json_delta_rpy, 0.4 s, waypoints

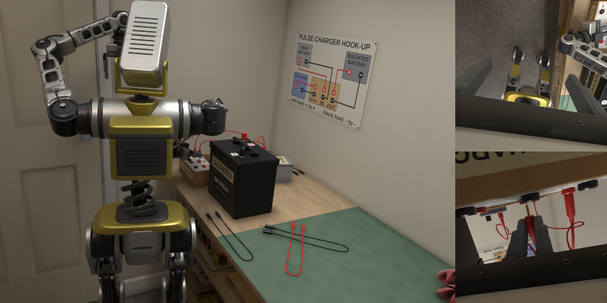R 483 -250 120, 43 -85 -31, 89 46 0, 11. L 397 72 484, 0 0 -100, 0 -100 0, 110. Base. Camera -1110 -7 754, 91 -22 -35, -20 -98 7

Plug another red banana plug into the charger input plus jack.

{"right": {"position": {"x": -0.5, "y": 0.9, "z": -5.1}, "rotation": {"roll": -0.1, "pitch": 0.0, "yaw": 0.0}, "grip": 0.00}}
